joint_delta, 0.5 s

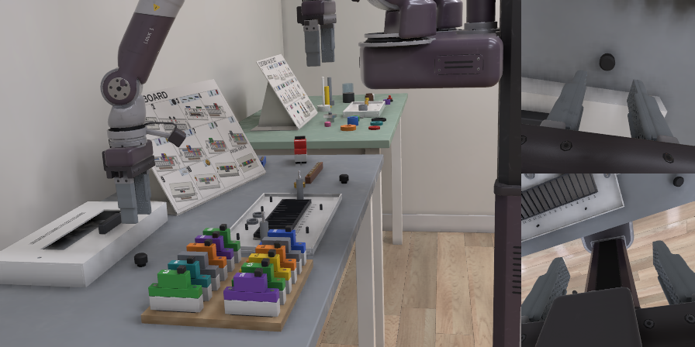R joints -30 1 19 131 0 29 30, 279 -65 330, 0 0 -100, 0 -100 0, 94. L joints 25 65 13 72 0 30 -18, 489 388 103, 0 -1 -100, -13 99 -1, 46. Torso joints 855. Base. Camera -179 1367 427, 39 -89 -22, -92 -38 -6

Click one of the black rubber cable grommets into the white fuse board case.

L501553499457500486501500
